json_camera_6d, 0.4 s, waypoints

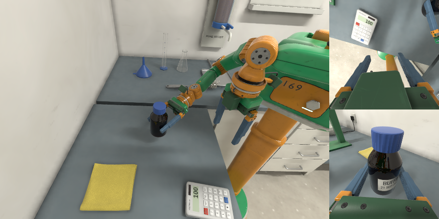R -32 58 624, -74 60 -31, -65 -51 57, 70. L 178 59 458, -5 75 66, -39 -62 68, 72. Camera 1416, 6 -75 -66
{"right": {"position": [-0.032, 0.058, 0.624], "rotation": [-0.183, -0.619, -0.763, -0.649, -0.507, 0.567], "gripper": 0.070}, "left": {"position": [0.178, 0.059, 0.458], "rotation": [-0.919, 0.225, -0.323, -0.390, -0.622, 0.679], "gripper": 0.072}}

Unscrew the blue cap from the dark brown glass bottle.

{"right": {"position": [0.048, 0.101, 0.582], "rotation": [-0.097, -0.565, -0.819, -0.899, -0.303, 0.315], "gripper": 0.060}, "left": {"position": [0.178, 0.059, 0.458], "rotation": [-0.960, 0.145, -0.241, -0.277, -0.639, 0.718], "gripper": 0.069}}
